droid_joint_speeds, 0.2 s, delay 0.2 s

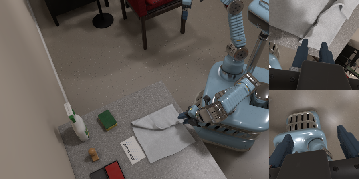R joints -32 13 -10 59 -18 115 15, 425 -202 961, 0 0 -100, 0 -100 0, 94. L joints 36 -16 -21 69 19 93 20, 258 546 973, 61 -8 -79, 77 -19 61, 27. Torso joints 254. Camera 166 1154 2188, 26 -48 -84, -94 -34 -10

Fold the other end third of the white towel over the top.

[0.00, 0.00, 0.00, 0.00, 0.00, 0.00, 0.00, 0.00, -0.09, 0.27, 0.04, -0.42, -0.15, 0.27, -0.29, 0.68, 0.000]
